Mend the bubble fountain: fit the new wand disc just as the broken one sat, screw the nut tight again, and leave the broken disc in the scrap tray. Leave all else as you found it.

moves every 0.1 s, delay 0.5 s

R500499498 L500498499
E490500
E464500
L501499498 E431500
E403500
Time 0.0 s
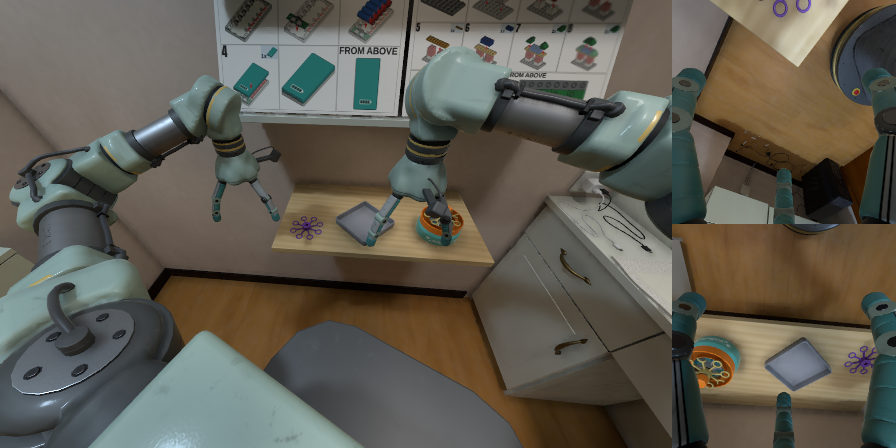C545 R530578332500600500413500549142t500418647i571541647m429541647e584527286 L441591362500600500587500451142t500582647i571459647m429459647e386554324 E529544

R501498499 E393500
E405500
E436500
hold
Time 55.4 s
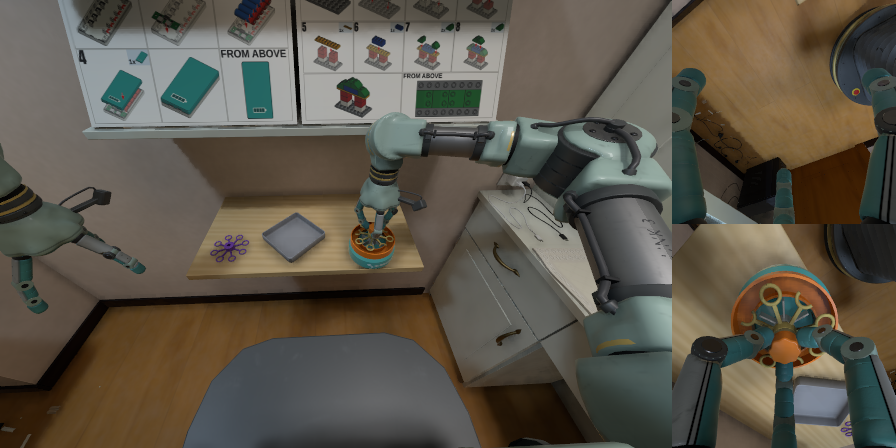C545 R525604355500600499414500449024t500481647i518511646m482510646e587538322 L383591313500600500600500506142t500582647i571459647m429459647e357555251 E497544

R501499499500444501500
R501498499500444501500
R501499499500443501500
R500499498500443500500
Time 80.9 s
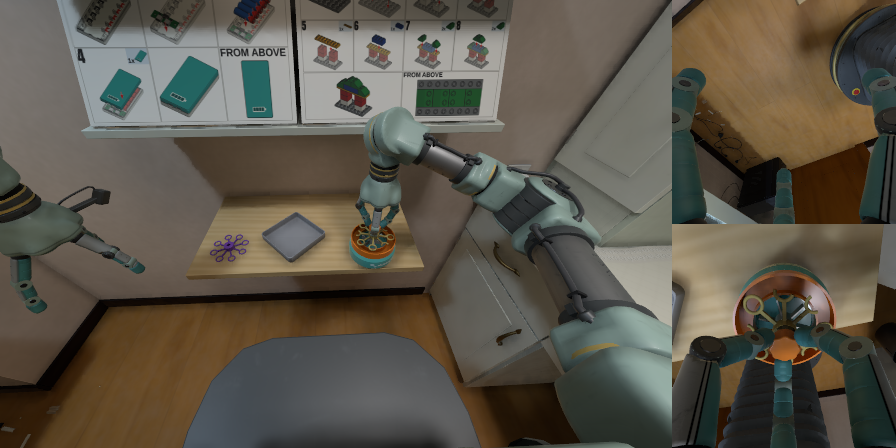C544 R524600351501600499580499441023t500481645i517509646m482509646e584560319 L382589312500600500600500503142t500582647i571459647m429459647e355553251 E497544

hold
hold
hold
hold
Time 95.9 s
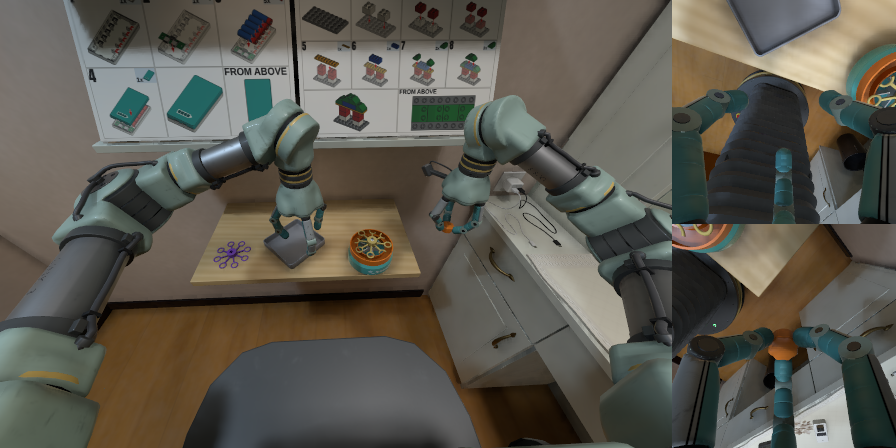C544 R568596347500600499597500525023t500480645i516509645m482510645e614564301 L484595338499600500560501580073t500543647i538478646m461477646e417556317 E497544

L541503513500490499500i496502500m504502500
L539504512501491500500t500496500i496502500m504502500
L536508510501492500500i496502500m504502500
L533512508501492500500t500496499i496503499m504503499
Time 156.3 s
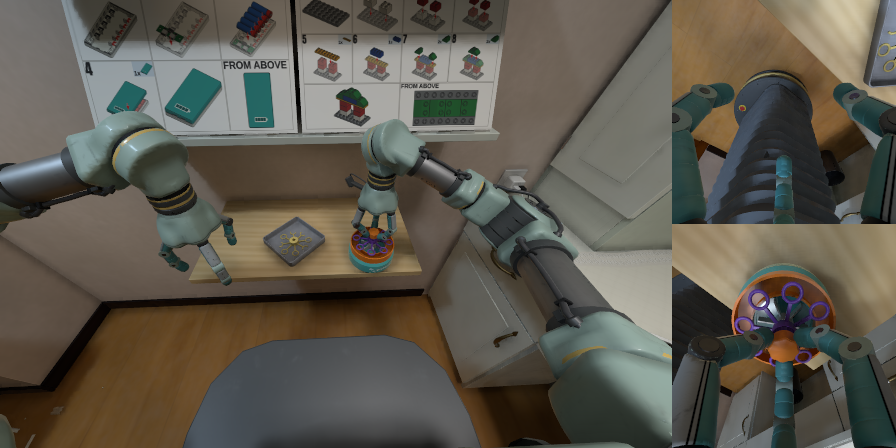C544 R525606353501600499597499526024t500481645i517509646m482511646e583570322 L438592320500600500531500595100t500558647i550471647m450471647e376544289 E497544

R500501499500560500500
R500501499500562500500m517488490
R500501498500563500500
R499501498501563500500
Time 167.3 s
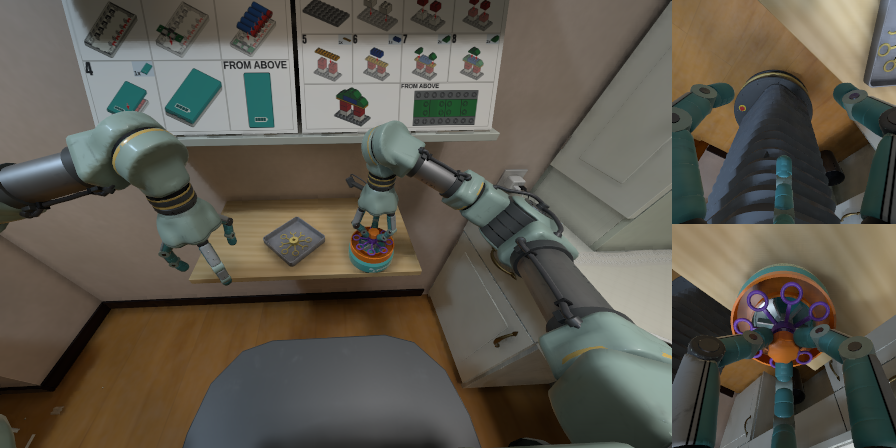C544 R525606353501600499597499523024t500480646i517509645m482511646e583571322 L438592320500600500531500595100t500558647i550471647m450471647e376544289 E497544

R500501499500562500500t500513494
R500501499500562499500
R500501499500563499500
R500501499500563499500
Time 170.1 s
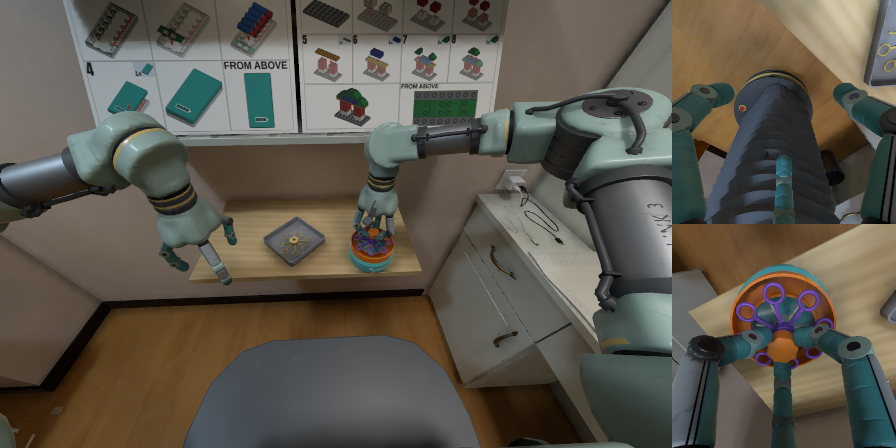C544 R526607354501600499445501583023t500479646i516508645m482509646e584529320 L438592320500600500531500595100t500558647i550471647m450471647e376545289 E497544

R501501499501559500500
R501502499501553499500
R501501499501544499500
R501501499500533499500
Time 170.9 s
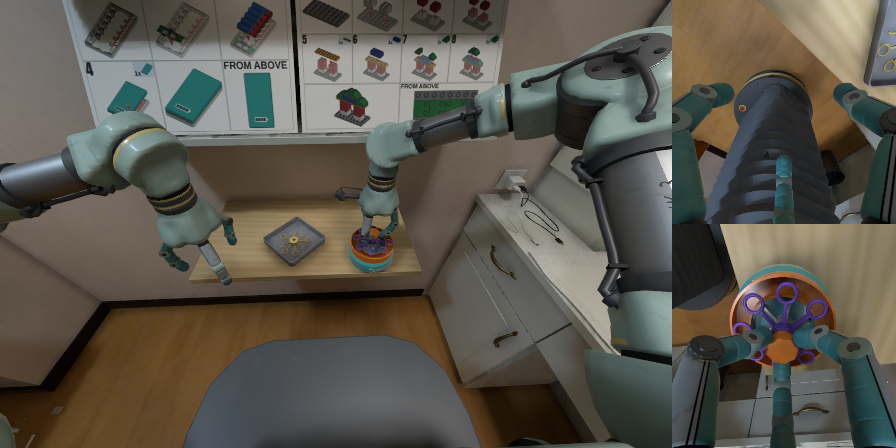C544 R526607354501600499563500577023t500480646i516509645m481509646e577516318 L438592320500600500531500595100t500558647i550471647m450471647e376544289 E497544

R500501499
hold
R501499499
hold
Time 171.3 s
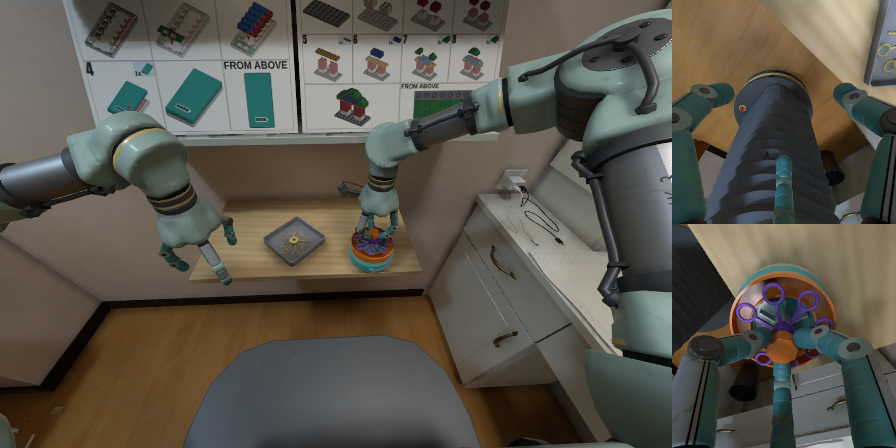C544 R526607354501600499579500561023t500480646i516509645m481509646e574513317 L438592320500600500531500595100t500558647i550471647m450471647e376544289 E497544

hold
Ri485490492m520490489
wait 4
Rt500513494i487491493m517491491
Rt500506498i494496498m507496497
Rt500499500i501500500m499500500
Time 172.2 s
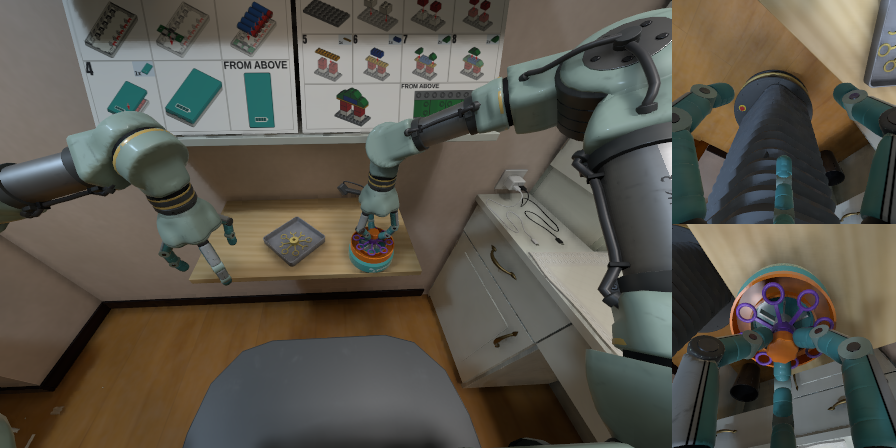C544 R526607354501600499579500561023t500480646i516509645m481509646e574513317 L438592320500600500531500595100t500558647i550471647m450471647e376544289 E497544

Rt500498500i502501500m498501500
Rt500497500i503502500m498502500
Rt500496500i503502500m497502500
Rt500494500i506504500m495504500
Rm496503500
Ri505503501
hold
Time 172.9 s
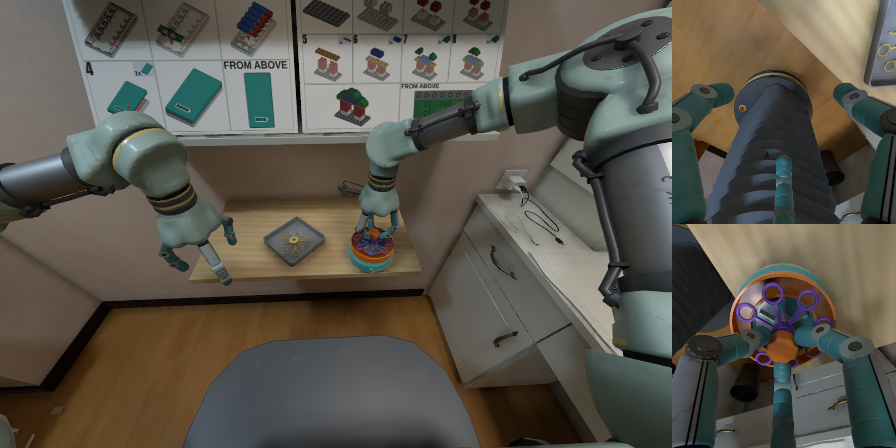C544 R526607354501600499579500561028t500477646i518510646m479510647e575513317 L438592320500600500531500595100t500558647i550471647m450471647e376544289 E497544

Rm500501500
R500499499500494500500e503508503
R499499498500486500500e509516505
R499499498500473500500e517529508
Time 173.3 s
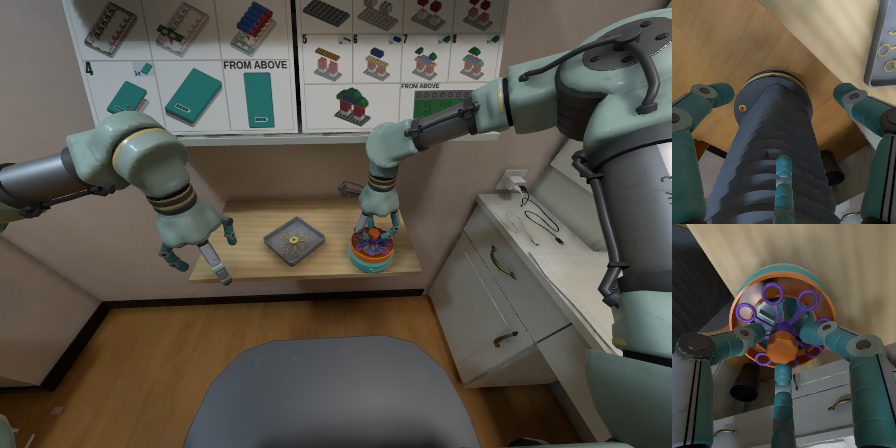C544 R526607354501600499579500561039t500472646i523513646m475513647e574513317 L438592320500600500531500595100t500558647i550471647m450471647e376544289 E497544

R501499498500461500500
R501499499500448501500
R502499499500439501500
R501499499499432501500
R501499499499429501500
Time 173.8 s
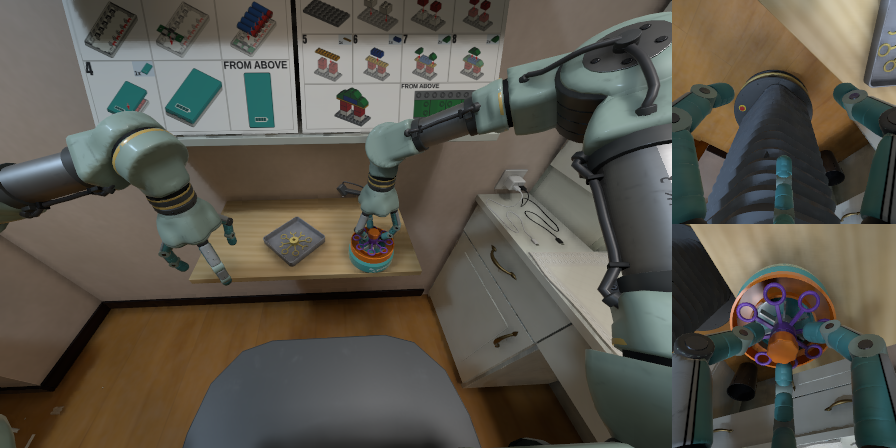C544 R525607353501600499576500565041t500471646i525514647m475514647e575514317 L438592320500600500531500595100t500558647i550471647m450471647e376544289 E497544

R501499499499428501500
R501499499500427501500
R501499499500427501500
R501499499500427501500
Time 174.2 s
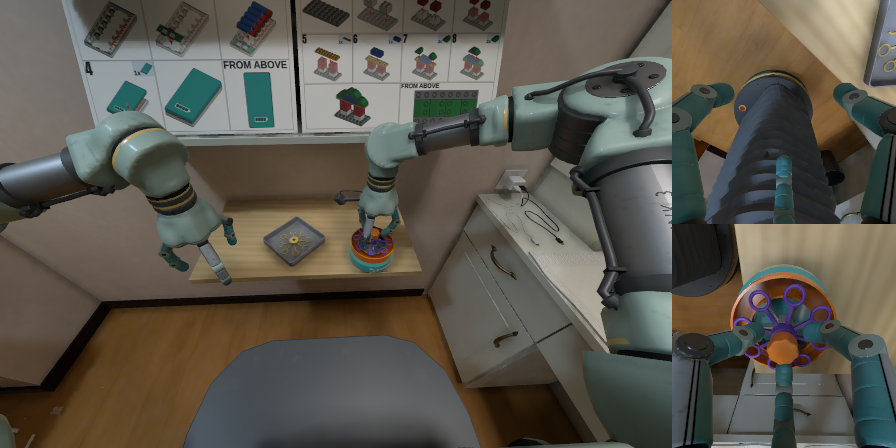C544 R525607353501600499530501595041t500471646i525514647m475514647e582525319 L438592320500600500531500595100t500558647i550471647m450471647e376544289 E497544

R501499499500427500500
R500499499500427500500
R500499499500427500500
R501499499499427501500
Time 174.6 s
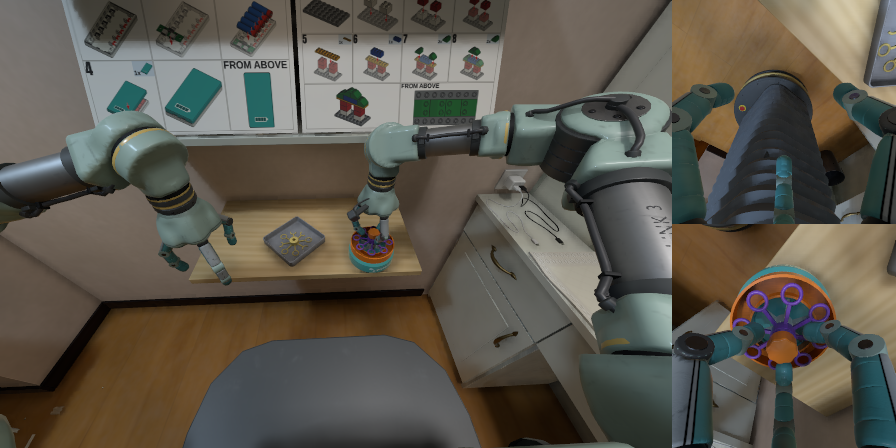C544 R526607353501600499464502593041t500471646i525514647m475514647e585531320 L438592320500600500531500595100t500558647i550471647m450471647e376544289 E497544

R501499499499427501500
R501499499499427501500
R501499499500426501500
R500499499500426501500
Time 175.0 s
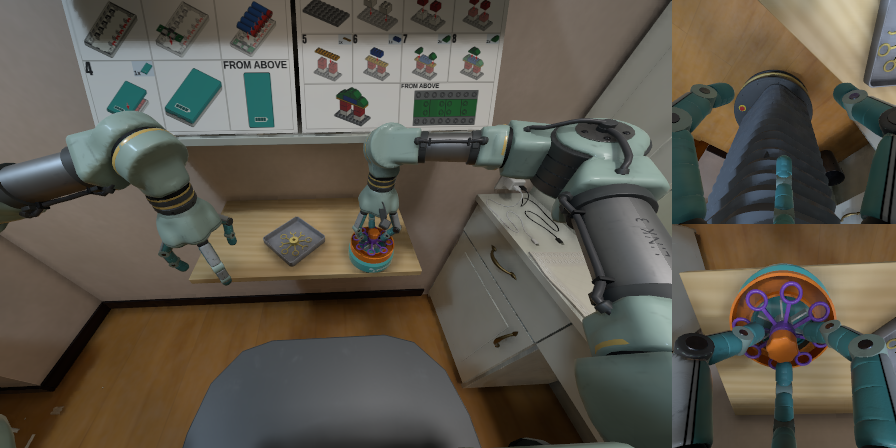C544 R526607353501600499409501542041t500471646i525514647m475514647e587538321 L438592320500600500531500595100t500558647i550471647m450471647e376544289 E497544

R500498499500426501500
R500498499500427500500
R500499499500427500500
R501499498500427501500
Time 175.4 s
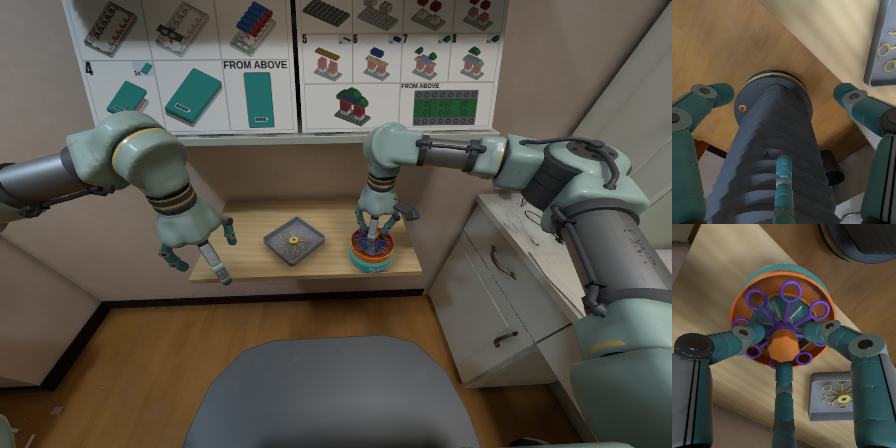C544 R526607354501600499406500466041t500471646i525514647m475514647e588545322 L438592320500600500531500595100t500558647i550471647m450471647e376544289 E497544

R501499498499427501500
R501499499499427501500
R501499499500427501500
R501499499500427501500
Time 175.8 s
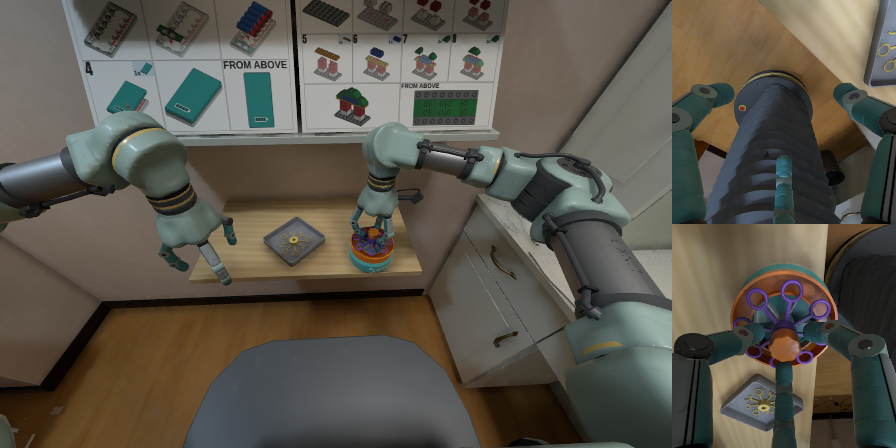C544 R525607354501600499466499406041t500471646i525514647m475514647e587554322 L438592320500600500531500595100t500558647i550471647m450471647e376544289 E497544

R501499499500427501500e491527499
R501499499500427501500e491522500
R501499499500431500500
R501499499500437500500
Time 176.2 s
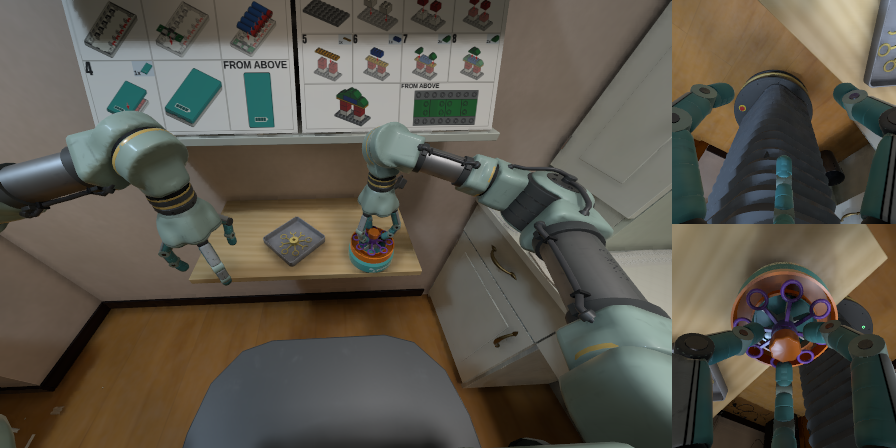C544 R525607353501600499532499405041t500471646i525514647m475514647e587559322 L438592320500600500531500595100t500558647i550471647m450471647e376544289 E497544

R500499499500448500500
R500499499500459500500
R500499499500474500500
R501499499500486500500
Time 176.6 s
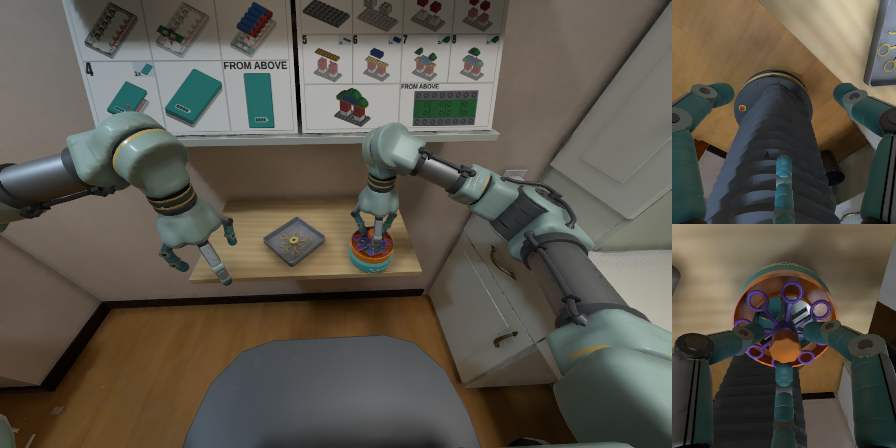C544 R525607353500600499589499455041t500471646i525514647m475514647e585566322 L438592320500600500531500595100t500558647i550471647m450471647e376544289 E497544

R501498499500494500500
hold
hold
hold
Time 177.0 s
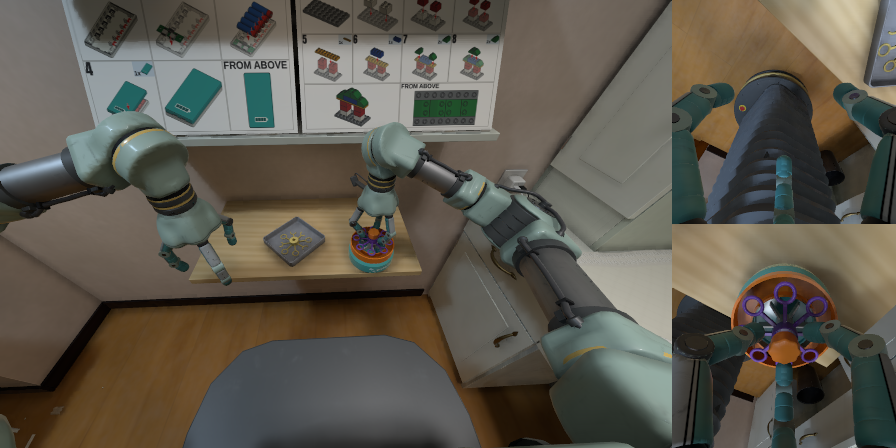C544 R525607353501600499599499514041t500471646i525514647m475514647e583570322 L438592320500600500531500595100t500558647i550471647m450471647e376544289 E497544

Rt500501501i497499500m502499500
R501497499t500510501i490495500m510494500
Rt500511501i489494500
Rt500507500i496497500m505497500
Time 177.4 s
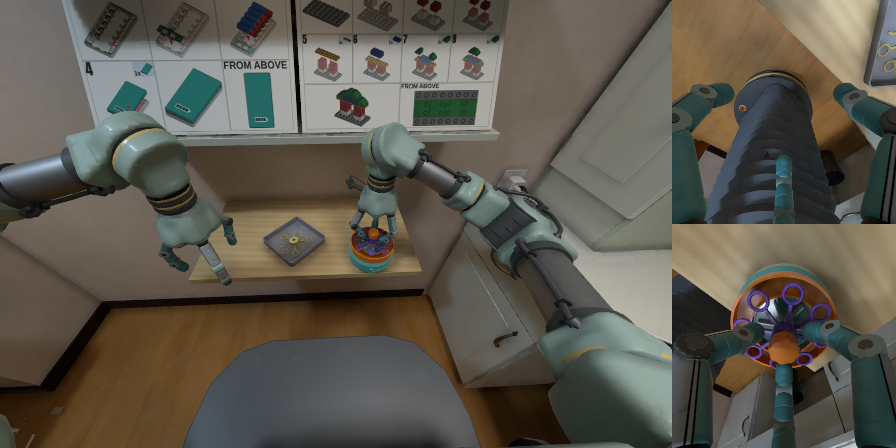C544 R525607353501600499597499526041t500471646i525514647m475514647e583571321 L438592320500600500531500595100t500558647i550471647m450471647e376544289 E497544

Rt500506496i491495495m509495495
Rt500511493i484491490m517491490
Rt500512493i483491490m517490490
Rt500515493i481489488m520489488
R500497499t500516493i480489488m522488487
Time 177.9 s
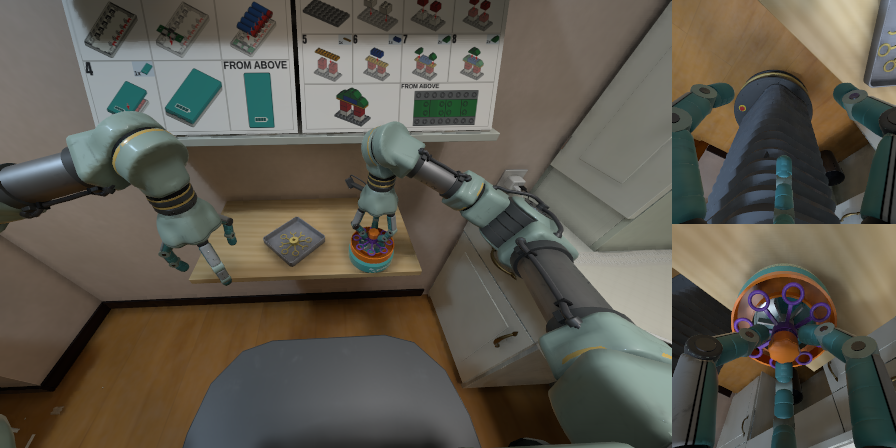C544 R525607353501600499596499526028t500478647i518511647m480511647e583571322 L438592320500600500531500595100t500558647i550471647m450471647e376544289 E497544

Rt500516492i479488487
R499496499
hold
hold
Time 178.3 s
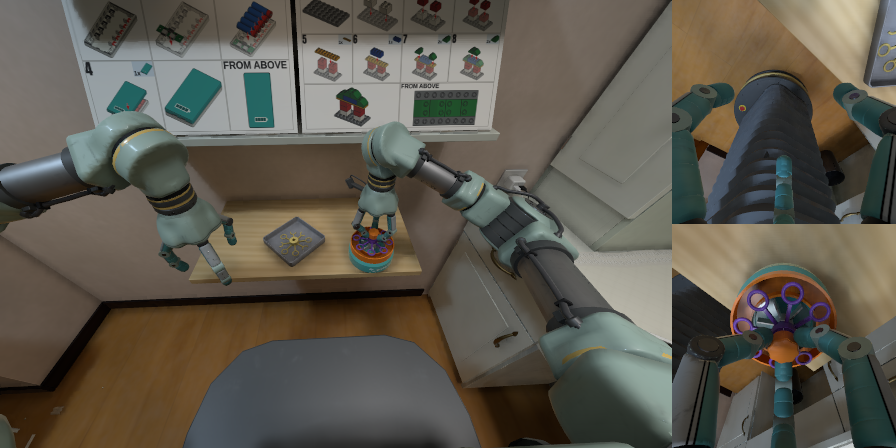C544 R526607353501600499597499526023t500480646i516509646m482510646e583571321 L438592320500600500531500595100t500558647i550471647m450471647e376544289 E497544

Rt500518491i476487485m525486484
Rt500520489i473485482m528484481
Rt500523487i471484479m530483478
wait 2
R501497499
R501500499t500517491i477488485m524486484
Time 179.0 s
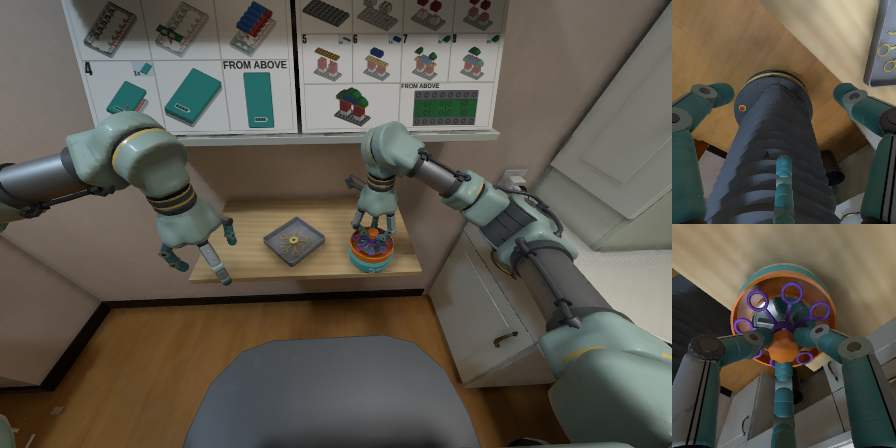C544 R525607353501600499597499526023t500480645i516509646m482510646e583571321 L438592320500600500531500595100t500558647i550471647m450471647e376544289 E497544

R501503499t500515493i479489488m522488487
R501505498i479489487
R501507499500502500500
R501509499500507500500t500518491i476488485m524486484
R501508499499514500500t500520490i473486482m527484482
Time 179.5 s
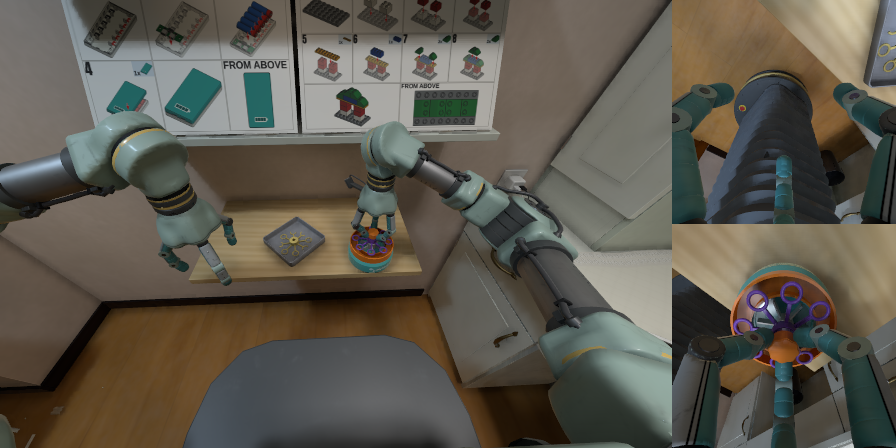C544 R525607353501600499596499526023t500481645i516509646m482510646e583571321 L438592320500600500531500595100t500558647i550471647m450471647e376544289 E497544

R501506499499521500500t500522487i470485479m530482478
R501505499499528500500t500522488m530482479
R501505498500535500500
R501505498500539499500
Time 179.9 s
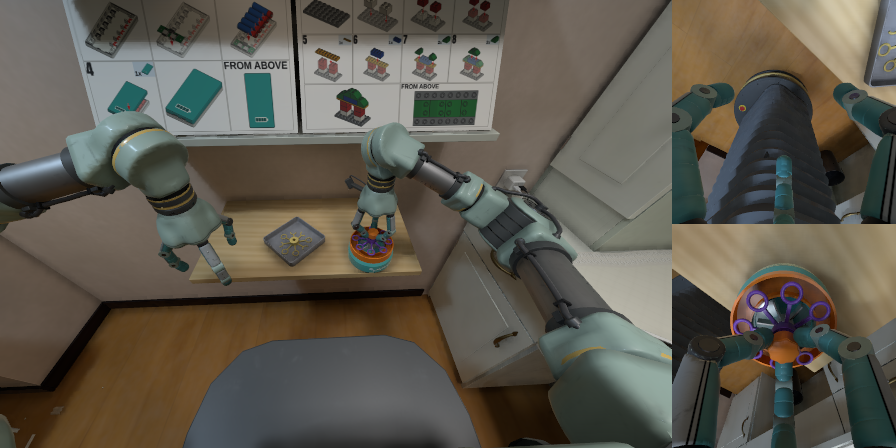C544 R525607354501600500597499526023t500481645i517509646m482510646e583572322 L438592320500600500531500595100t500558647i550471647m450471647e376545289 E497544

R501506498500542499500
R501505498500542499500
R501505498500543500500
R501505498500543500500
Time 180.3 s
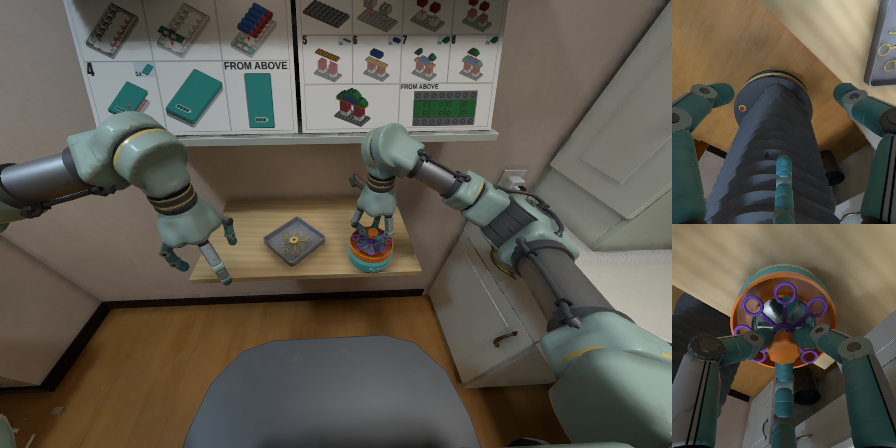C544 R524607354500600499600500504022t500481645i516509645m482510645e583569322 L438593320500600500531500595100t500558647i550471647m450471647e375545289 E497544

R501505498500543500500
R501506498500543500500
R500505498500543499500
R500505498500543499500
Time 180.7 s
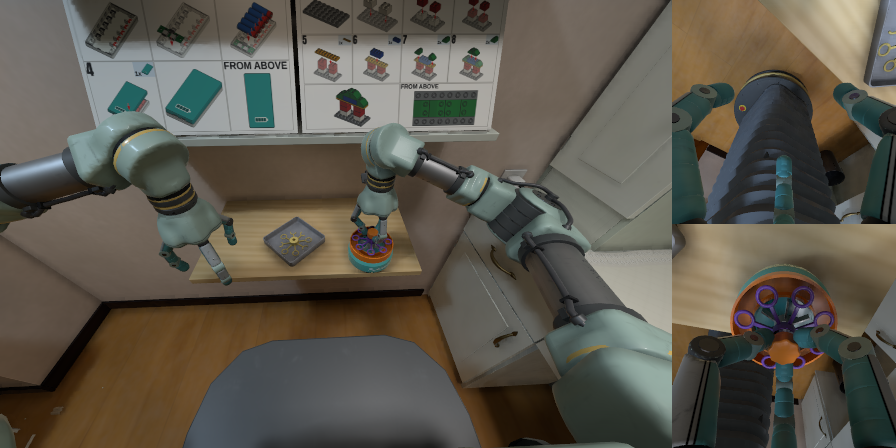C544 R525607354501600499595499467022t500481645i516509645m483511645e585566322 L438592320500600500531500595100t500558647i550471647m450471647e376545289 E497544

R500505498499543499500
R500506498500543500500
R500505498500543500500
R500505498500543500500
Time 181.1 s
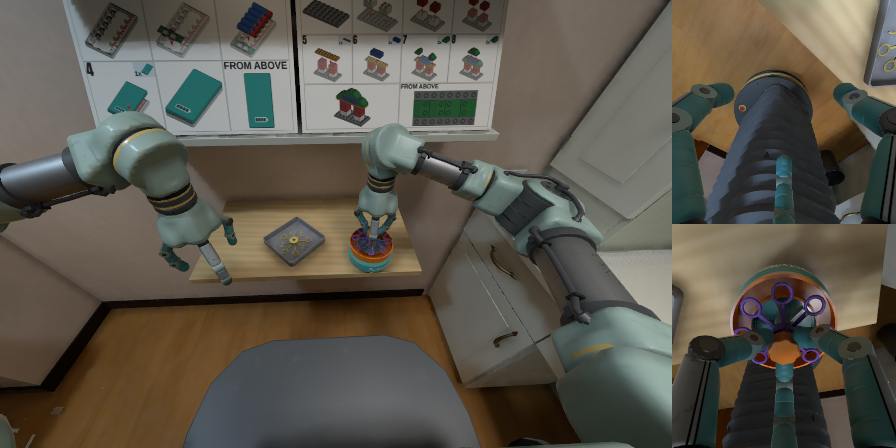C544 R525607354500600500571499430022t500481645i516509645m483511645e586561322 L438592320500600500531500595100t500558647i550471647m450471647e376545289 E497544

R500505499500543500500
R500505499500543499500
R500506499500544499500
R500505499500544499500i469486479m528481479
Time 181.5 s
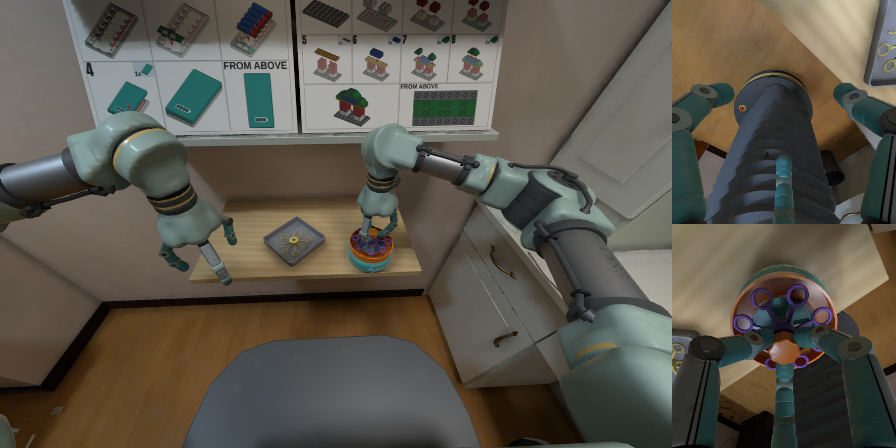C544 R525607354501600499534499406022t500481645i517509645m483511645e587557322 L438592320500600500531500595100t500558647i550471647m450471647e376545289 E497544

R500505499500543500500
R500505499500543500500
R500505499500543500500
R500505499500543500500
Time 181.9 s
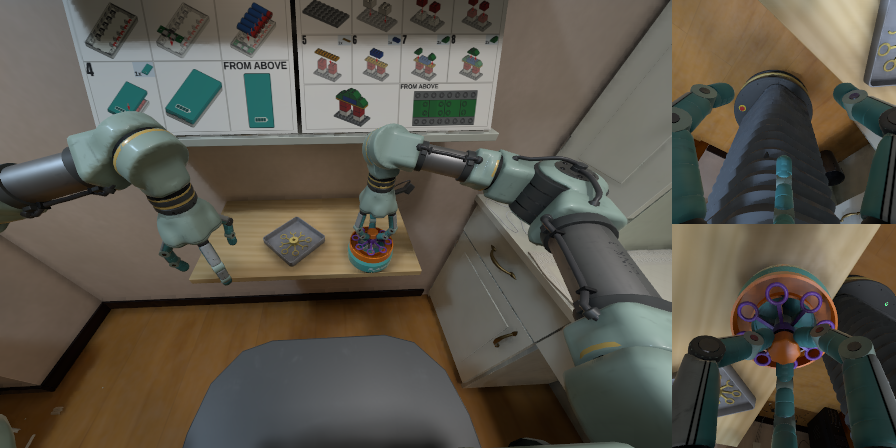C544 R525607354500600500489500401022t500481645i517509645m483511645e588552322 L438592320500600500531500595100t500558647i550471647m450471647e376545289 E497544

R500506499500543499500
R500505499500543499500
R500505499499543499500
R500505500500543500500i469487479
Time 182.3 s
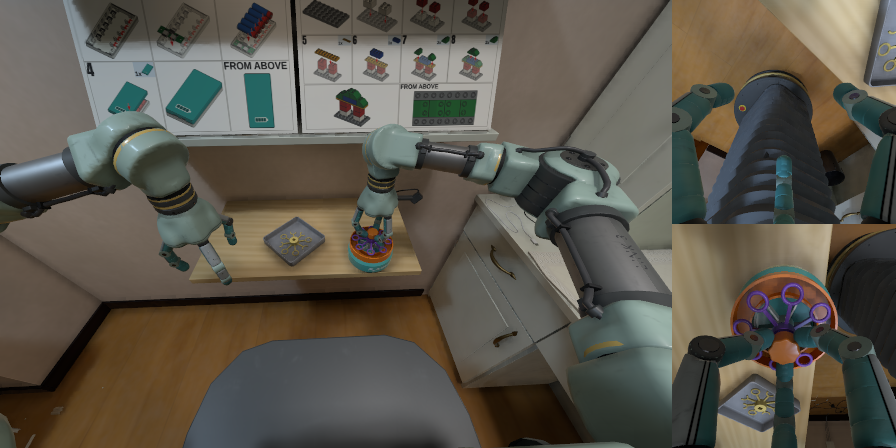C544 R525607354501600500447500415022t500481645i517509645m483511645e587548322 L438592320500600500531500595100t500558647i550471647m450471647e375545290 E497544

R500505500500543500500
R500505500500543500500
R500505500500544500500
R500505500500544500500
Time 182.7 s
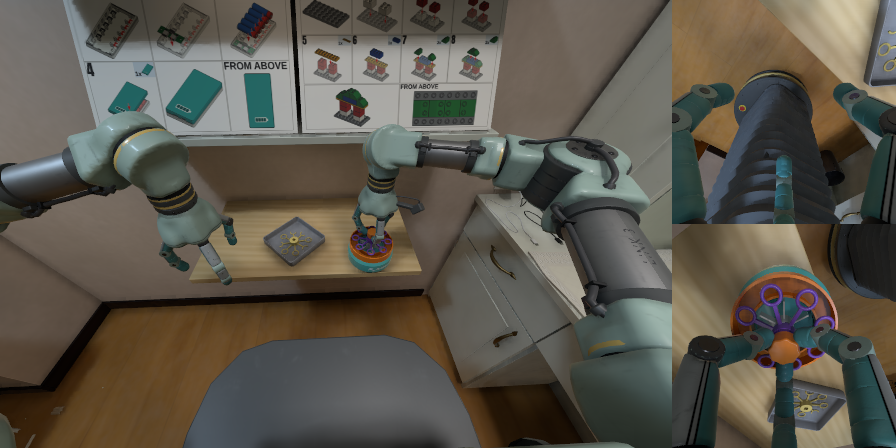C544 R525607354501600500412501452022t500481645i517509645m483510645e586543322 L438592320500600500531500595100t500558647i550471647m450471647e375545290 E497544

R501505500500544499500
R501505500500543499500
R501505500500543499500
R501505500500543500500
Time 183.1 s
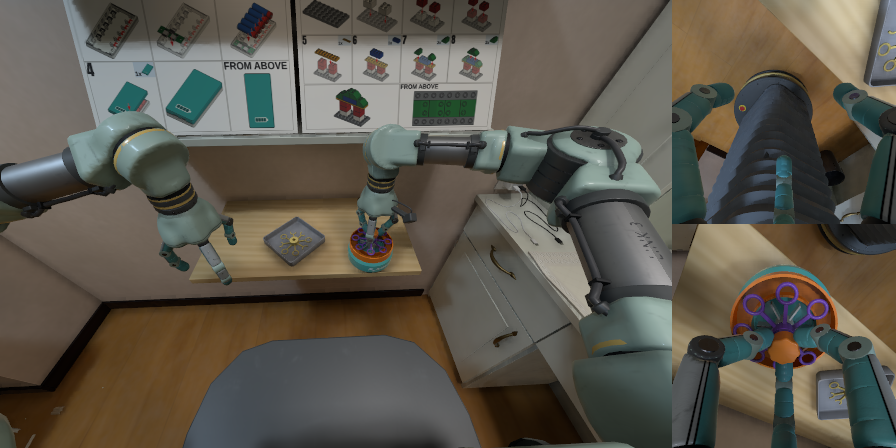C544 R525607354501600500401501489022t500481645i517509645m483510645e586540321 L438592320500600500531500595100t500558647i550471647m450471647e375545290 E497544

R501505500500543500500
R501505500500543500500
R501505500500543499500
R501506500500543499500
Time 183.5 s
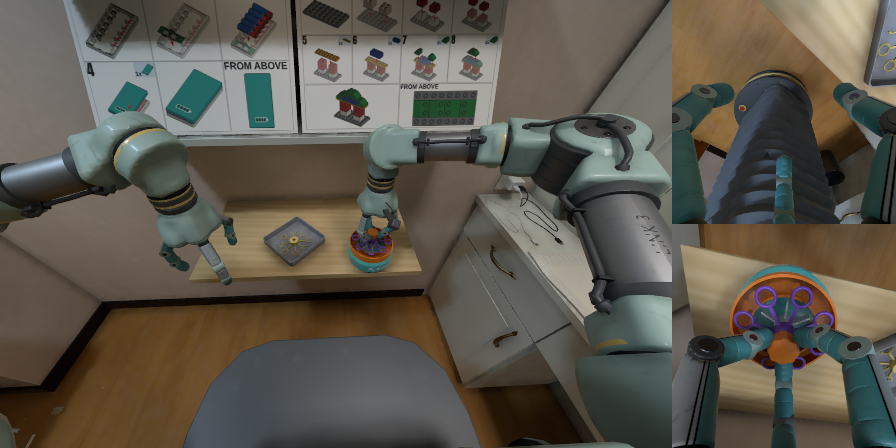C544 R525607354501600499406501534022t500481645i516509645m483510645e585535321 L438592320500600500531500595100t500558647i550471647m450471647e375545290 E497544

R501505500500543499500i469488480m528482480
R501505499500543500500
R502505499500543500500
R502505499500544500500
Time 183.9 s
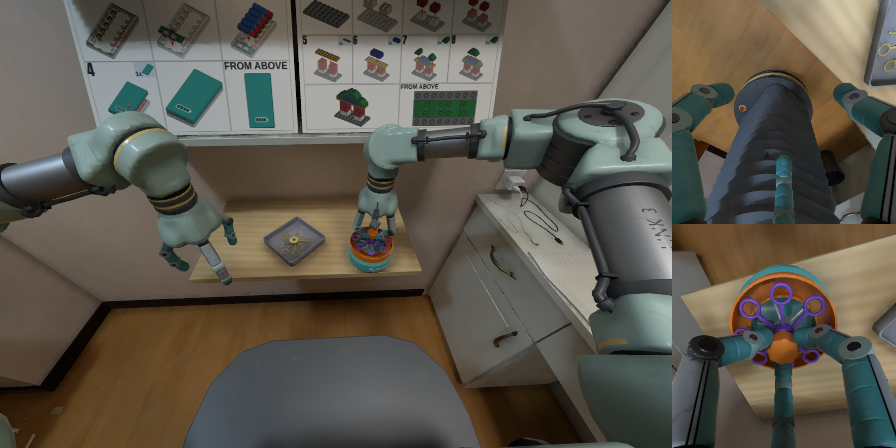C544 R525608354501600499430501571022t500480645i516509645m482509645e584531321 L438592320500600500531500595100t500558647i550471647m450471647e375545290 E497544

R502505499500544499500i472486481m531484480
R502505499500543499500
R503505499500543499500i474484481m532486480
R503506499500543500500
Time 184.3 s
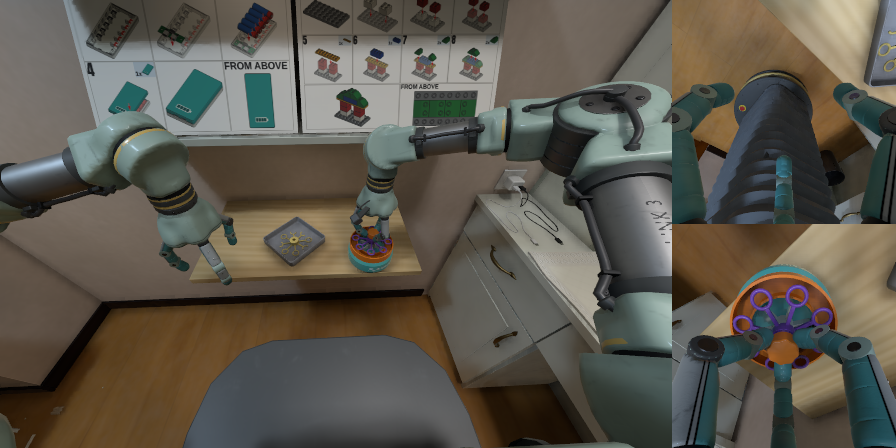C544 R524608354501600499468501595022t500480645i515509645m482509645e582527320 L438592320500600500531500595100t500558647i550471647m450471647e375545290 E497544

R503505499500543500500
R502505499500542500500m532486479
R502505498500539499500
R502506498500533499500
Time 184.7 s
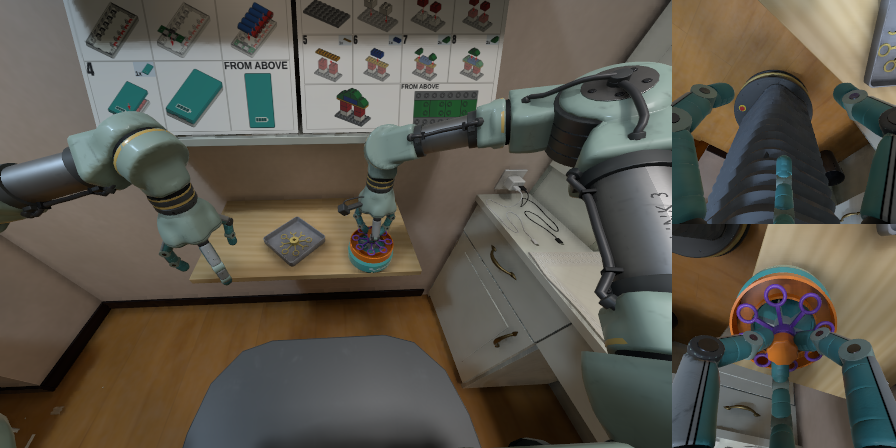C544 R525608354501600499512501599023t500481645i514511644m480507645e580522320 L438592320500600500531500595100t500558647i550471647m450471647e376545289 E497544

R502506498500526500500i474483481m533487479
R502505498500518500500
R502505498500511500500
hold
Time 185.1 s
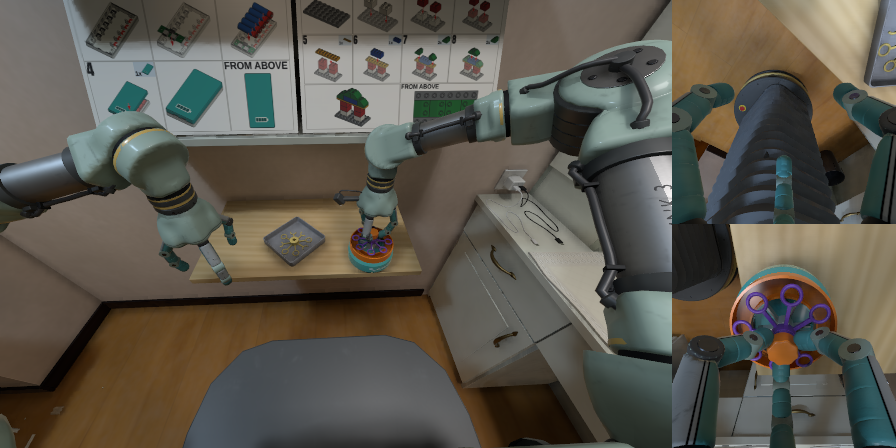C544 R525608354501600499558500581023t500481645i514511645m480508645e577517318 L438592320500600500531500595100t500558647i550471647m450471647e376545289 E497544

hold
hold
hold
R502503498
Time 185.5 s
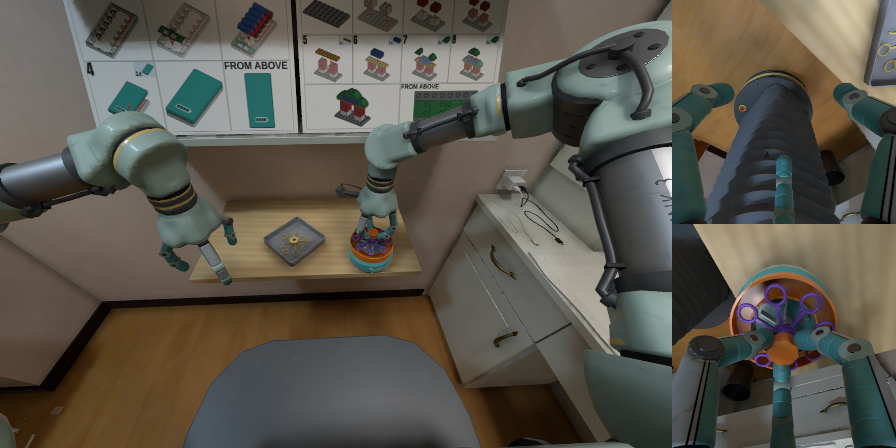C544 R525608354501600499577500564022t500481645i515510645m481509645e575515318 L438592320500600500531500595100t500558647i550471647m450471647e376545289 E497544

R502501498e503508503
R502500498
R502499498t500517492i479487487m525489486e506511503
R502498498t500506497i492495496m509496496
Rt500499500i500501500m499500500e506511503
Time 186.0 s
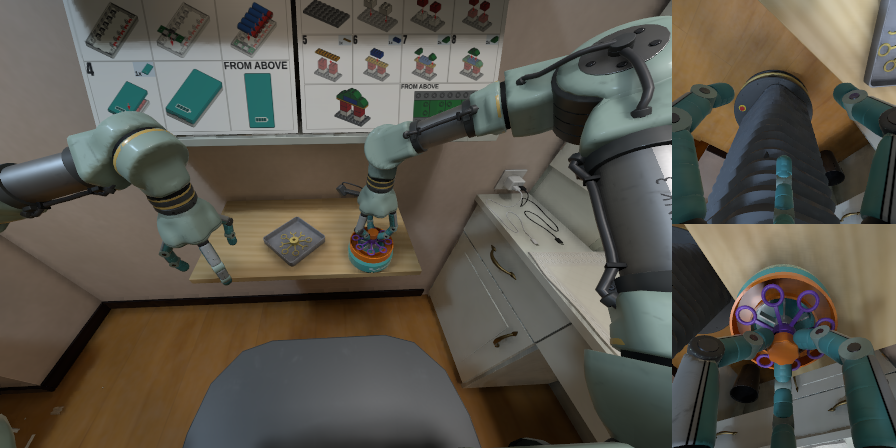C544 R525608354501600499580500560022t500481645i515510645m481510645e575514318 L438592320500600500531500595100t500558647i550471647m450471647e376545289 E497544

Rt500498500i501501500m498501500
R501499499t500497500i502502500m497501500
Rt500496500i502502500m497502500
Rt500494500i506504500m496503500
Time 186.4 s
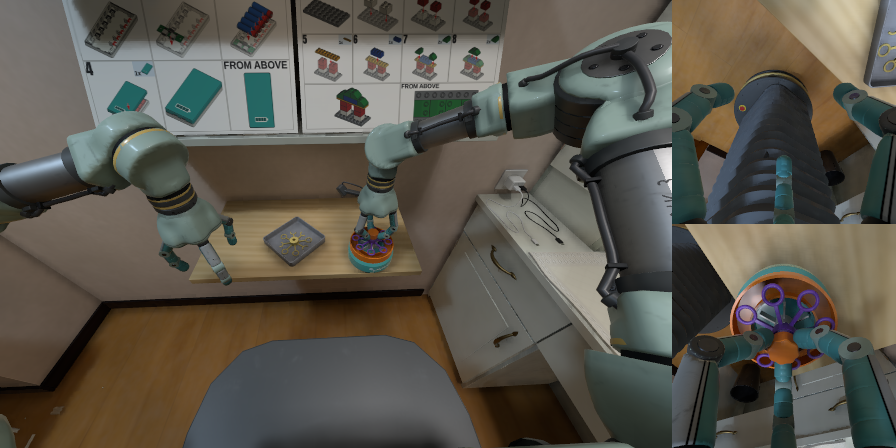C544 R525607353501600499580500560023t500481645i516509645m482510645e576515318 L438592320500600500531500595100t500558647i550471647m450471647e376544289 E497544

Rt500495501m496503501
Ri505502501
hold
hold
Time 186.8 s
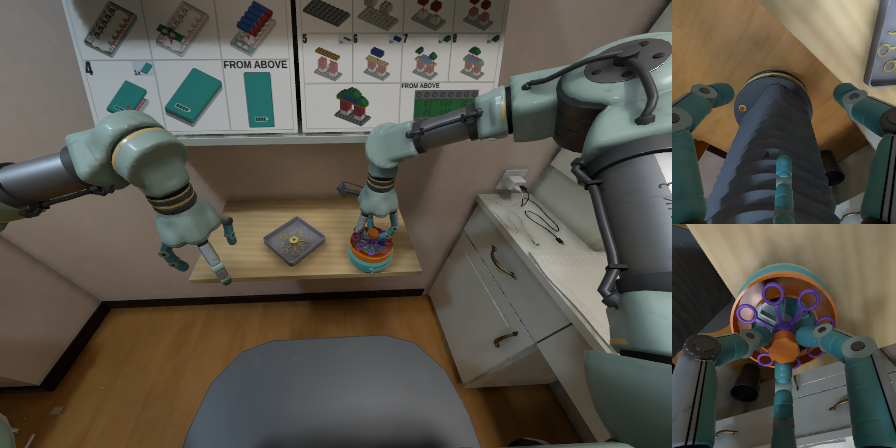C544 R525607353501600499580500560029t500477645i519511646m479511646e577517318 L438592320500600500531500595100t500558647i550471647m450471647e376544289 E497544

Rt500499500
hold
hold
hold
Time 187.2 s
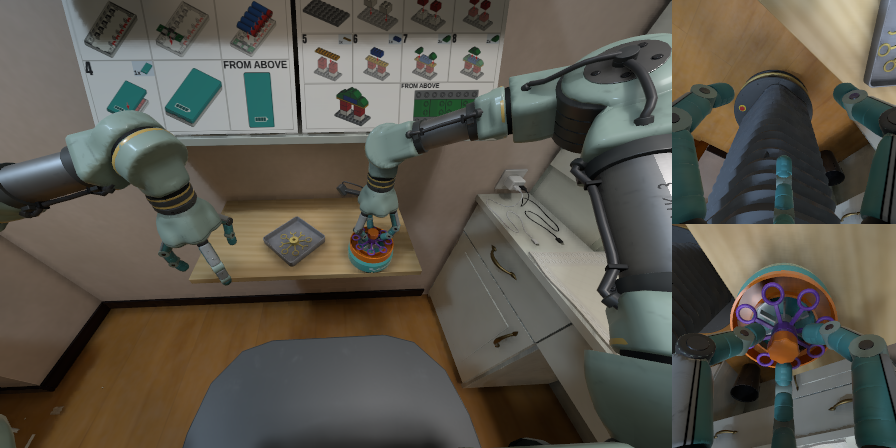C544 R525607353501600499580500560041t500472646i525514646m475514647e577517318 L438592320500600500531500595100t500558647i550471647m450471647e376544289 E497544

hold
R501500498
hold
hold
R501500499
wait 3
R501496499500492500500e504509503
R500495498500484500500e509515504
R501495499500470501500
R501497499500458501500
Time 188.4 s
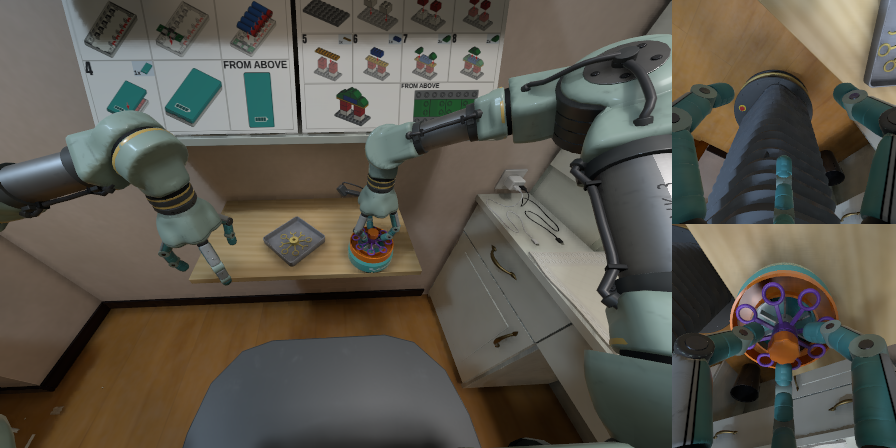C544 R525608353501600499580500560041t500471646i525514647m475514647e578518318 L438592320500600500531500595100t500558647i550471647m450471647e376544289 E497544

R501498499500445501500
R501499498499437500500
R501499499499431500500
R501499499499429500500
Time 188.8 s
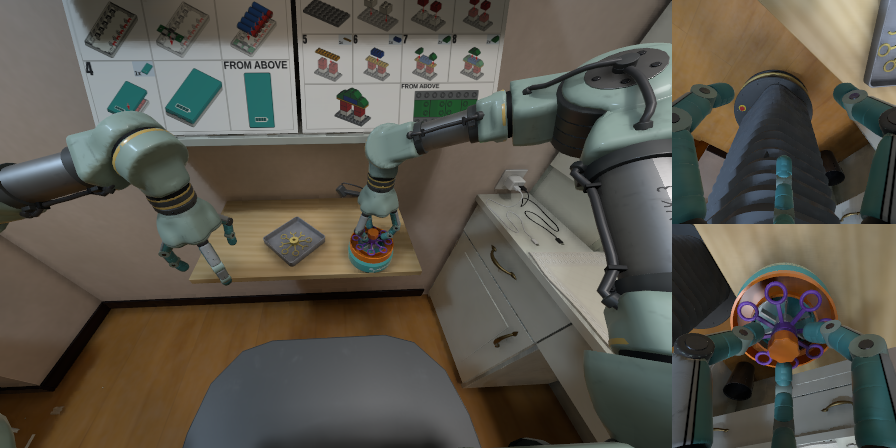C544 R525607353501600499571500570041t500471646i525514647m475514647e580520319 L438592320500600500531500595100t500558647i550471647m450471647e376544289 E497544

R501499499499427501500
R501499499500427501500
R501498500500427501500
R500498499500427501500
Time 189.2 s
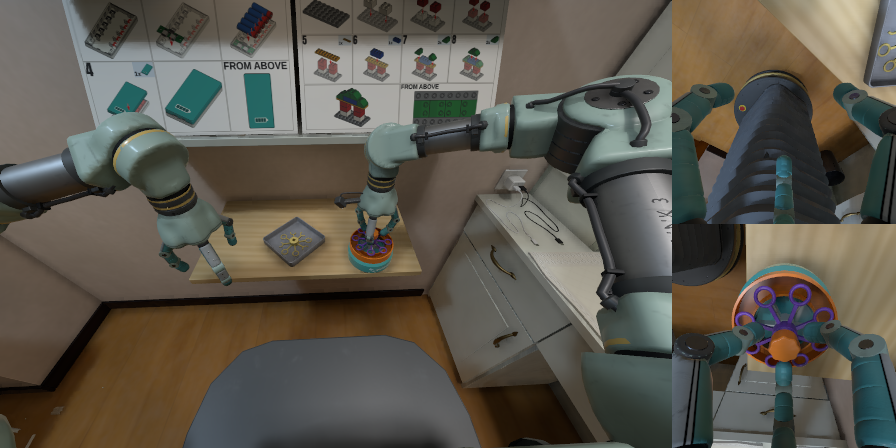C544 R525607353501600499517501599041t500471646i525514647m475514647e583527320 L438593320500600500531500595100t500558647i550471647m450471647e376545289 E497544

R500498499499427501500
R501499499499427501500
R501499499499427501500
R501499499500427501500
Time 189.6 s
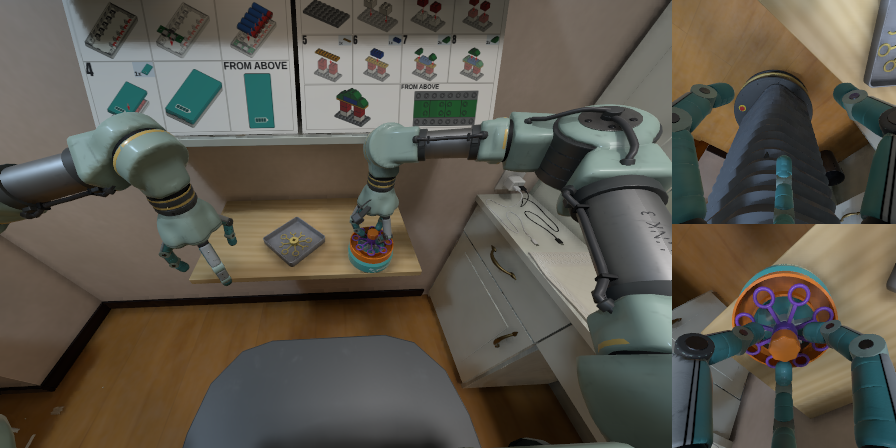C544 R526607353501600499452501588041t500471646i525514647m475514647e585533321 L438593320500600500531500595100t500558647i550471647m450471647e376545289 E497544

R500499499500427501500
R500499499500426501500e498528502
R500499499500426500500
R501499499500426500500
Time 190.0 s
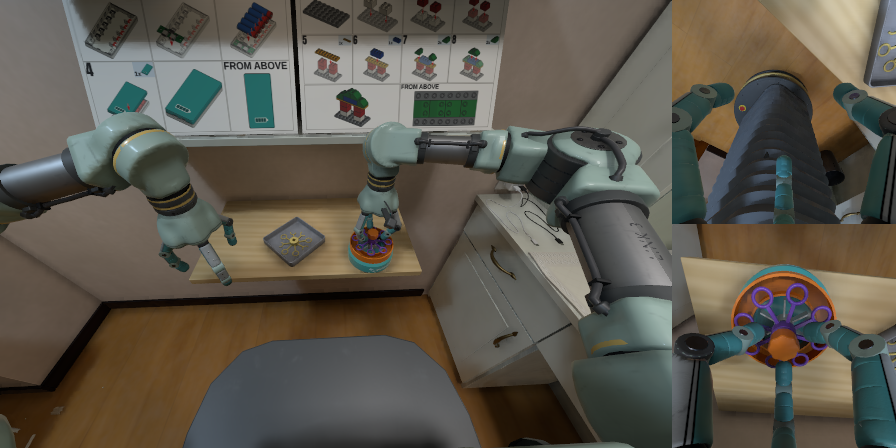C544 R525607353501600499404501529041t500471646i525514647m475514647e587540321 L438593320500600500531500595100t500558647i550471647m450471647e376545289 E497544

R501498499500427501500
R501498499500427501500
R501499499500427501500
R501499499500427501500
